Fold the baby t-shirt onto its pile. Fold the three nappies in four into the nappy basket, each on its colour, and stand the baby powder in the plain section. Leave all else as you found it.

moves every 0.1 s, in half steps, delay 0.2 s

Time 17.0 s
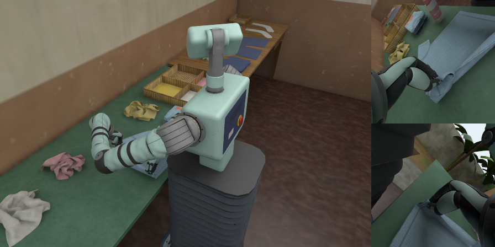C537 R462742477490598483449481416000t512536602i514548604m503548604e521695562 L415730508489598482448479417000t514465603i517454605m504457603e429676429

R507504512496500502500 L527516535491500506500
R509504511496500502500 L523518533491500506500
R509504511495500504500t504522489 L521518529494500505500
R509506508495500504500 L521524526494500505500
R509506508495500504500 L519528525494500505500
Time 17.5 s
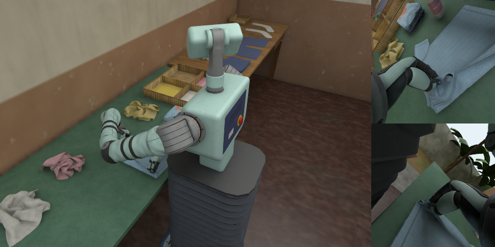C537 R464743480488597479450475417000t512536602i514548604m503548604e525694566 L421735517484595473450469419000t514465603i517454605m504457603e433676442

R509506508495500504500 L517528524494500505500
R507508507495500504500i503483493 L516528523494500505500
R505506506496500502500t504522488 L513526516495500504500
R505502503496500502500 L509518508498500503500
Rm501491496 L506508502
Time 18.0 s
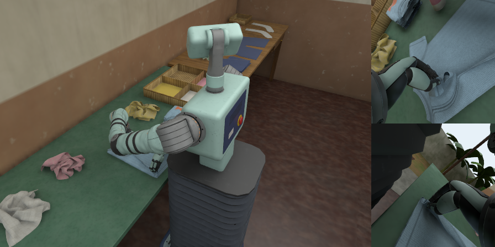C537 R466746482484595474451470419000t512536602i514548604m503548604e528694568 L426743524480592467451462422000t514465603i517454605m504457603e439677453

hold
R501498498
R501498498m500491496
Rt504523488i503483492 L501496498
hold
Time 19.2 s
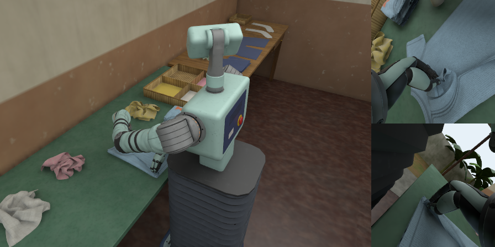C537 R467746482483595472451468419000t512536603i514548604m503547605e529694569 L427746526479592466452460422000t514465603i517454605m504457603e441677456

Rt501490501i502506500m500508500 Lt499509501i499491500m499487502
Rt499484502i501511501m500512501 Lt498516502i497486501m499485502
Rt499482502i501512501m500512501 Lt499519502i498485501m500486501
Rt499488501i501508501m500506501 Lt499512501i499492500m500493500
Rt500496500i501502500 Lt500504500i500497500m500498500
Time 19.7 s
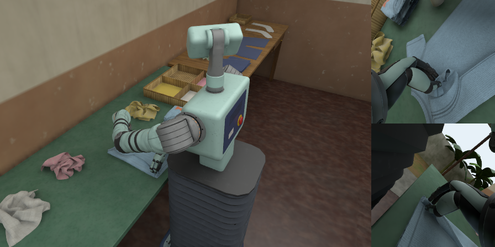C537 R467746482483595472451468419015t513527604i517555605m503555605e529694569 L427746526479592466452460422017t513474604i518445605m503444605e441677456

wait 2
Li500501500
R503496502501500498500 L504496501
R507494507504500498500 L508494506504500498500
R511492515505500496500 L514490512508500496500
R514492519508502496500 L518488517511500495500
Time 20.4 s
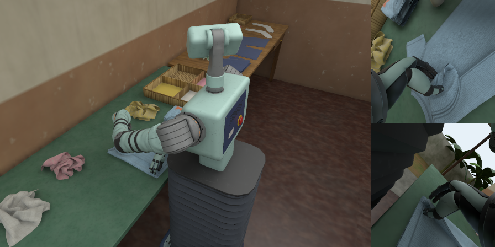C537 R467746483484595472451468419027t513520604i518559605m503559605e529694569 L427746526479592466452460422028t513481604i518440605m503440605e441677456

R514490519509500494500 L519488522512500493500
R514490519509500494500 L519486525513502492500
R513488516509500494500 L517484524513500492500
R511488515512500493500 L517484521513500492500
R508486513512500493500 L515482517513500492500
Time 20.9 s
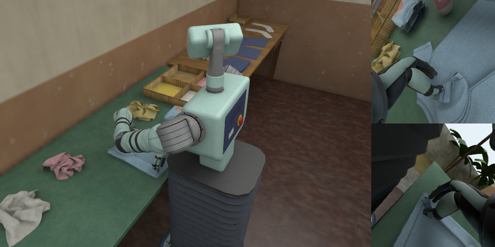C537 R470745488488597479449476417027t513520604i518559605m503559605e531691572 L431743532484595475449470419028t513481604i518440605m503440605e442677457

R506484509509500494500 L512480511513500492500
R504480505509500494500 L509478504512500493500
R503474502509500494500 L507474500512500493500
R503470502509500494500 L506470499512500493500
R504466501509500494500 L504468498512500493500
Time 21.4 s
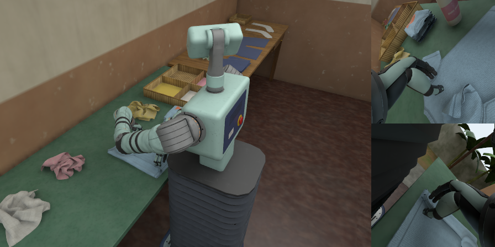C537 R472741492494599488448487416026t513520604i518559605m503559605e529688575 L435739537491599486448483416028t513481604i518440605m503440605e442679455

R504462501509500494500 L504464498510500492500
R504458501509500494500 L504460498510500492500
R503460499509500494500 L501464498509500494500
R501470498508500496500 L501472498508500496500
R501480498 L501480498505500496500
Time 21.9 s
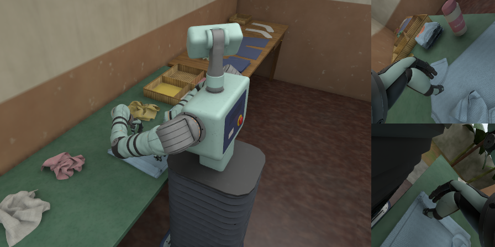C537 R473732493499600497447496415026t513520604i518559605m503559605e524684577 L436730538497600497447496415028t513481604i518440605m503440605e439679450

R501490498
hold
hold
hold
L494500491t500497500i500502500m500503500
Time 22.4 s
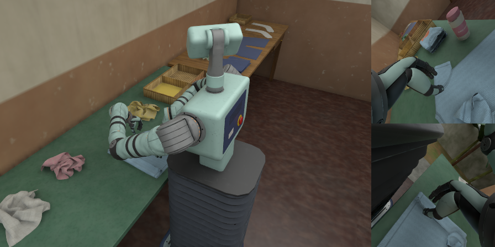C537 R473728494501600500447500415026t513520604i518559605m503559605e521681577 L436726538500600500447500415028t513481604i518440605m503440605e438679448

L484504482t500492500i500505500m500505500
L475510473t500495500m500505500
L468514469t500496500i500505500m500505500
L467516467t500496500i500505500m500505500
L469516467i500505500m500504500
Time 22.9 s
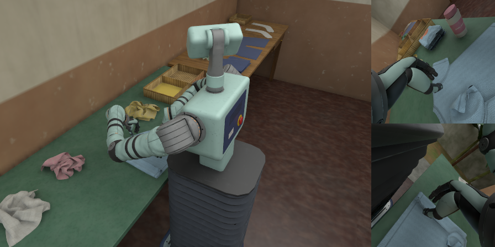C537 R473728494501600500447500415026t513520604i518559605m503559605e521681577 L432729534500600500447500415018t513476604i518445605m503445605e437680446

L472518466t499500500i500501500m500501500
L474518468t500493498i500505499m500503499
L475520469t500498500i500501500m500501500
L475524469t500494499i500504499m500502499
L477526467500500500500t501490497i500507498m500504499
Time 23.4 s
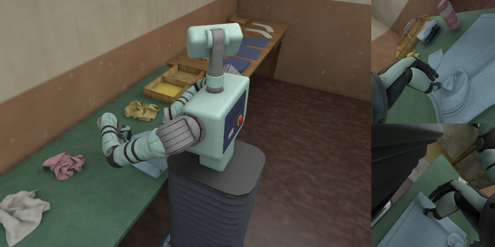C537 R473728494501600500447500415026t513520604i518559605m503559605e521681577 L423734525500600501447500415009t513471604i518450605m503450605e436682440

L478528468t500502500i500499500m500500501
L488536482t500504501i500497501m500499501
L501538498
L513526513
L519512525
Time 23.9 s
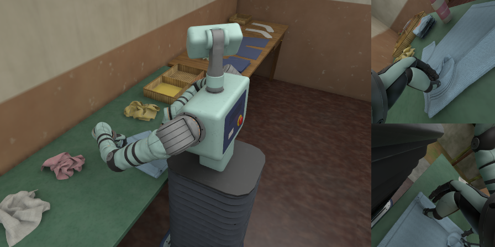C537 R473728493501600500447500415026t513520604i518559605m503559605e521681577 L418744519500600501447501415006t513470604i518451605m503451605e437684437

L525502534
L529498539
L531498540
L532498541
L529498542
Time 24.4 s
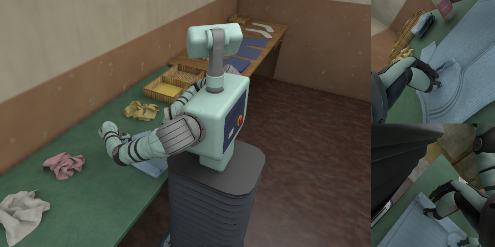C537 R473728494501600500447500415026t513520604i518559605m503559605e521681577 L424747527500600500447500415009t513471604i518450605m503450606e441684445

L527498538
L529490529
L529480522
L526466515
L523454509
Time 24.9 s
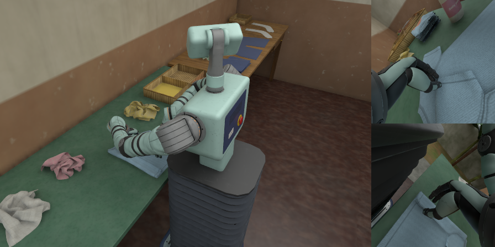C537 R473728494501600500447500415026t513520604i518559605m503559605e521681577 L432746538500600500447500415009t513471604i518450605m503450606e445682455

L522450500e481492482
L519452494
L518456488
L516458484
L513456477
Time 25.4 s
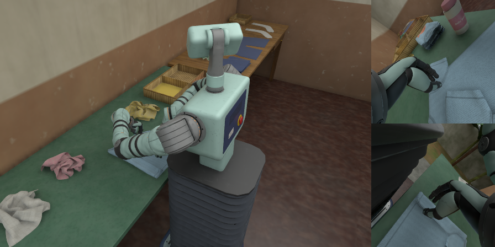C537 R473728494501600500447500415026t513520604i518559605m503559605e521681577 L437735539499600500447500415009t513471604i518450605m503450606e442681451

L511456473
L507464476
L505476479
L502486487
hold
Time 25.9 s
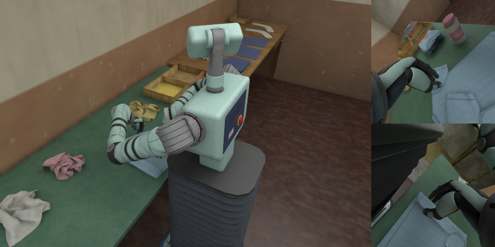C537 R473728494501600500447500415026t513520604i518559605m503559605e521681577 L440725534500600501447500415009t513471604i518450605m503450606e437680443

hold
L503498499
hold
hold
R510486510t500499500i500501500m500501500 L499494484t500506500i500494500m500494500
R521472526 L495492468t500508500i500492500m500492500
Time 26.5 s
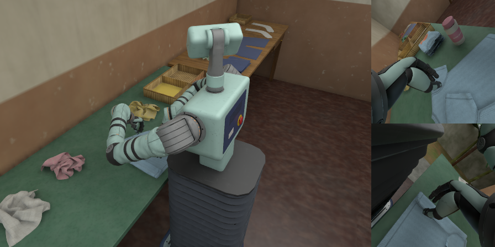C537 R473728494501600500447500415026t513520604i518559605m503559605e521681577 L440724533500600500447500415009t513471604i518450605m503450606e436680442

R526460540500498500500 L496492453
R528454548501498498500 L500490447
R528456555e540450544 L504490445
R524462557 L507492447
R520472560 L512496450
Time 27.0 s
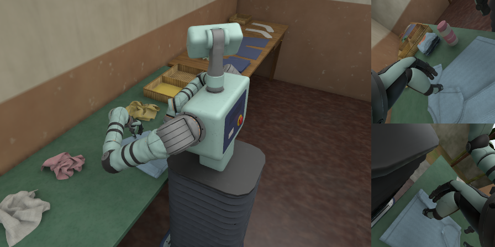C537 R479719504501600500448501415028t513519604i518560605m503560606e526673585 L439722522500600501447500415024t513479604i518442605m503442606e434681433

R515478559 L517496454
R503484563 L523496455
R493488568 L530498455
R480490571 L538500456
R470492572 L543502459
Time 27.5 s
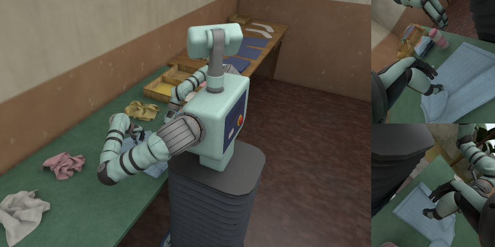C537 R482713521501600500448501415028t513519604i518560605m503560606e539659595 L444721510500600501447501415024t513479604i518442605m503442606e433683419

R466494567 L547504467
R465498561 L551504475499500497500
R462506559 L556504485
R459512557 L559508492e522524500
R452520552502500501500 L563510500e526528508
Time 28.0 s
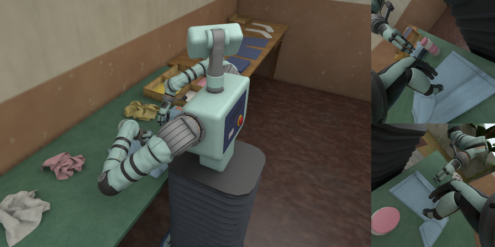C537 R473712540501600500448501415028t513519604i518560605m503560606e544650597 L457723501500600501447501415024t513479604i518442605m503442606e436686410

R450528548 L565512504e526528515
R453532541 L564516510
R456534533 L558518515
R461538529 L553522522
R466544525 L550528529
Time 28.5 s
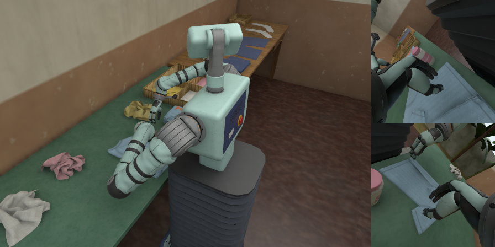C537 R460720553502600500448501415028t513519604i518560605m503560606e537655595 L474727503501600500447501415024t513479604i518442605m503442606e442693412

R468552522 L548532540
R472554517 L543532547
R480544511 L533526540
R488530504 L523518530
R494514498 L511508515
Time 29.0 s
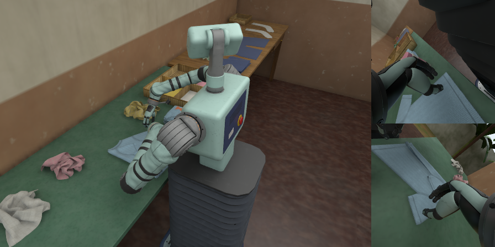C537 R451734560502600500448501415028t513519604i518560605m503560606e529665590 L486736513501600500447500415024t513479604i518442605m503442606e451700423

hold
hold
R501496498
hold
hold
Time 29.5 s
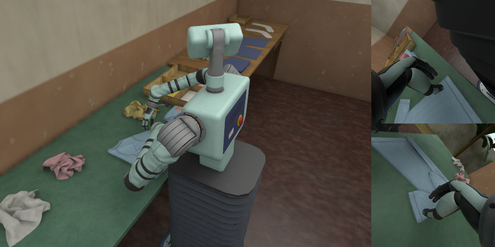C537 R449737560501600500448501415028t513519604i518560605m503560606e527668588 L488738516501600500447501415024t513479604i518442605m503442606e453701427

hold
L499498497
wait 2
L501498498
hold
R501502498 L501500498e508504498
R501508498 L501506498
R498516499 L503514499
R500526500 L503522499
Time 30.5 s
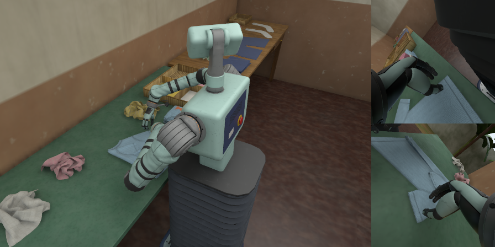C537 R449737561501600500448501415028t513519604i518560605m503560606e527668588 L488738516501600500447501415024t513479604i518442605m503442606e454701427

R502530501 L503524499502500501500
R502530501 L503526499
R500526500 L504522501
R500518500 L504514501
R501508498 L503508499
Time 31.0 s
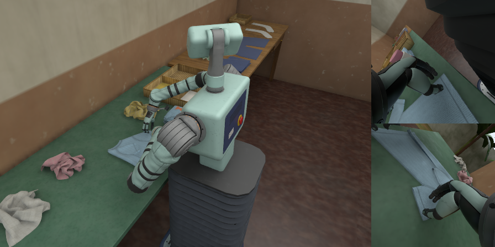C537 R449745561501600500448501415028t513519604i518560605m503560606e526672585 L488745517500600501447501415024t513479604i518442605m503442606e457703427

hold
hold
hold
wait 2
R501498498 L499500497
R501502498
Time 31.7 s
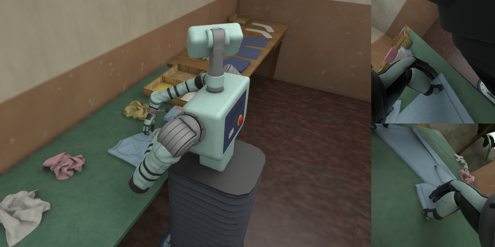C537 R449748562501600500448501415028t513519604i518560605m503560606e525674584 L489747517500600501447501415024t513479604i518442605m503442606e458703427

L502502497
R501500496 L502502497
R501502496 L501502498
R501502498 L501502498
R501502498 L501502498
